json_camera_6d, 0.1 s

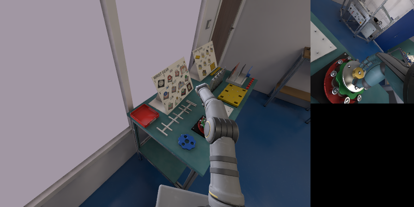R 350 104 760, 1 73 68, 75 44 -48, 38, tips 13 14 104, 18 64 105, 3 65 105. Base. Camera 1483, 0 -73 -68
{"arm": {"position": [0.350, 0.104, 0.760], "rotation": [0.656, -0.516, 0.550, 0.755, 0.444, -0.483], "gripper": 0.038, "thumb": [0.013, 0.014, 0.104], "index": [0.018, 0.064, 0.105], "middle": [0.003, 0.065, 0.105]}, "base": [0.000, 0.000, 0.000]}

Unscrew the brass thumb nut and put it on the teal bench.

{"arm": {"position": [0.349, 0.104, 0.760], "rotation": [0.656, -0.517, 0.550, 0.755, 0.444, -0.483], "gripper": 0.034, "thumb": [0.013, 0.017, 0.104], "index": [0.018, 0.061, 0.105], "middle": [0.003, 0.063, 0.105]}, "base": [0.000, 0.000, 0.000]}
